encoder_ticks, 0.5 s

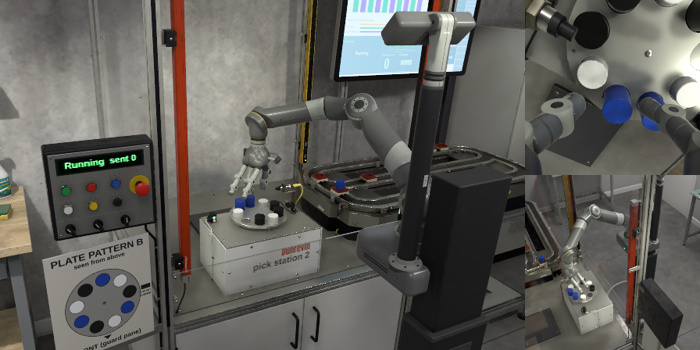R joints 5 55 52 69 -68 88 -100, 685 257 1067, 0 0 -100, -48 88 0, 55, tips 0 -40 176, 30 124 157, 0 38 178, -30 124 157. Torso joints 838. Base. Camera -949 1052 1833, 83 -42 -36, -44 -90 3
2102,2676,2634,2838,1277,3047,915,55,0,-40,176,30,124,157,0,38,178,-30,124,157,838,0,0,2048

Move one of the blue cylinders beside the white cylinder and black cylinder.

2043,2695,2613,2781,1276,3071,1150,55,0,-40,176,30,125,156,0,38,178,-30,124,157,838,0,0,2048
